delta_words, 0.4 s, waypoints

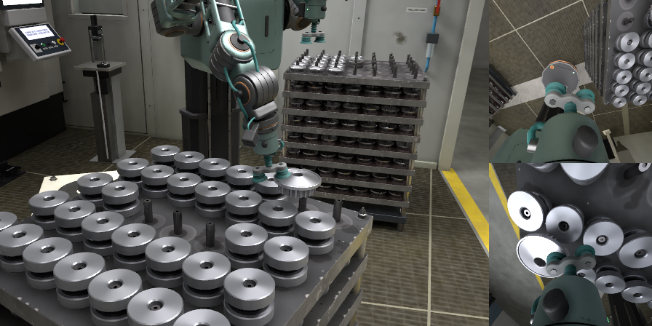R 61 375 847, 20 98 3, -98 20 3, 0. L 180 148 1198, 0 100 0, -82 0 -57, 40. Camera 585, 1 38 93, 100 -2 0

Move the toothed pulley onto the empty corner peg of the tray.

R right 92 down 18 away 19 tipaway 1 tipleft 1 L away 1
